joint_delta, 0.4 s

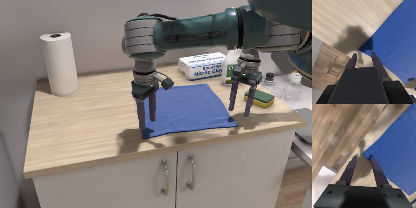R joints 67 -2 -93 73 -106 77 -46, 294 67 61, -7 10 -99, 84 54 -1, 44. L joints 72 69 -99 86 86 -65 59, 315 369 58, -2 -2 -100, 66 -75 0, 44. Torso joints 701. Camera -449 547 578, 83 -22 -50, -26 -96 -1

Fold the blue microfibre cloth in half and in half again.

R495486499481497492499500 L496507503480513497464500
